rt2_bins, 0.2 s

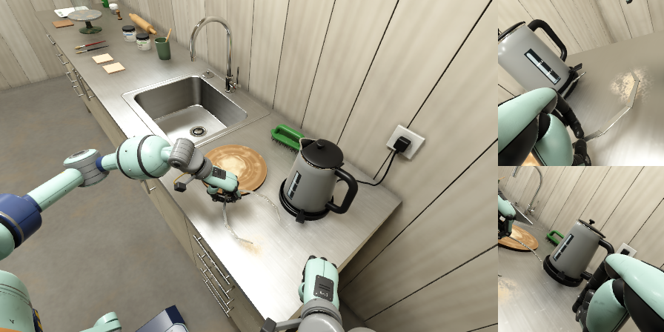R 586 -168 120, 30 23 -92, 80 46 38, 0, tips 21 44 81, 18 48 124, 6 44 74, -10 40 66. L 589 144 45, 4 -3 -100, -78 62 -5, 0, tips 17 -36 107, 19 -54 109, 6 -45 63, -11 -43 56. Camera 326 -222 697, 47 49 -73, 77 -64 6

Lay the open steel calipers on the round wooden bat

0 128 128 128 128 128 128 255 128 128 128 128 128 128 128 128 128 128 128 128 141 156 128 128 128 128 254 128 128 128 128 128 128 128 128 128 128 128 128
